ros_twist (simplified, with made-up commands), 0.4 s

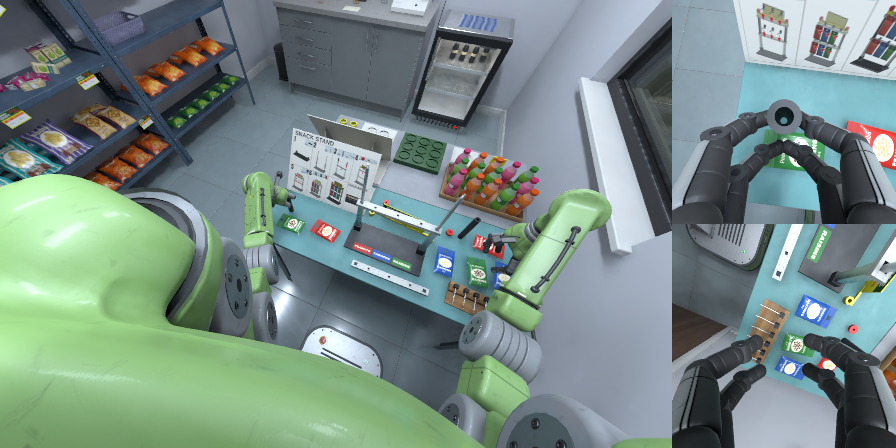R 509 -301 303, 0 0 -100, 90 44 0, 42, tips 19 -29 146, 18 29 147, -18 28 146, -18 -29 146. L 547 464 129, 45 4 -89, 9 -100 0, 17, tips 18 16 145, 18 -17 146, -18 -5 145, -18 5 146. Base. Camera 96 28 912, 47 21 -86, 40 -92 0

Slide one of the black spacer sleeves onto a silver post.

right_twist: {linear: {x: 0.000, y: 0.000, z: 0.000}, angular: {x: 0.00, y: 0.00, z: 0.00}}
right_gripper: {position: 0.041}
right_thumb: {thumb_x: 0.000, thumb_y: 0.000, thumb_z: 0.000}
right_index: {index_x: 0.000, index_y: 0.000, index_z: 0.000}
right_middle: {middle_x: 0.000, middle_y: 0.000, middle_z: 0.000}
right_ring: {ring_x: 0.000, ring_y: 0.000, ring_z: 0.000}
left_twist: {linear: {x: 0.011, y: -0.058, z: 0.184}, angular: {x: 0.00, y: 0.00, z: -0.02}}
left_gripper: {position: 0.002}
left_thumb: {thumb_x: 0.000, thumb_y: -0.005, thumb_z: -0.002}
left_index: {index_x: 0.000, index_y: 0.007, index_z: -0.007}
left_middle: {middle_x: 0.000, middle_y: 0.007, middle_z: -0.007}
left_ring: {ring_x: 0.000, ring_y: -0.007, ring_z: -0.007}
cmd_vel: {linear: {x: 0.000, y: 0.000}, angular: {z: 0.000}}
